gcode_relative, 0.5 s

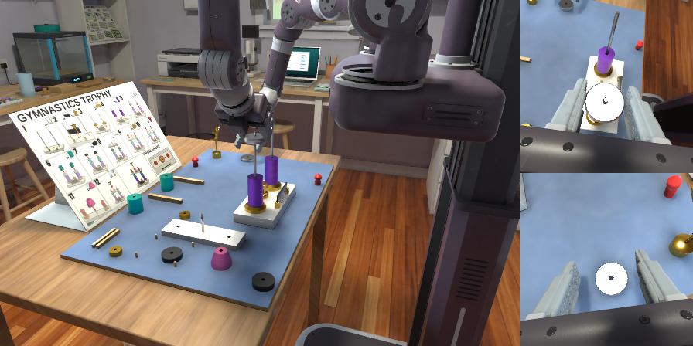R 459 -288 60, 14 69 -71, 98 -19 1, 68. L 310 52 222, -1 -71 -71, -100 1 0, 47. Base. Camera 40 790 471, 30 -86 -40, -94 -33 0

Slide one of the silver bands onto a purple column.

T2 G91 G1 X-1.8 Y-0.9 Z-47.3 A0.0 B0.0 C0.0 S36.6
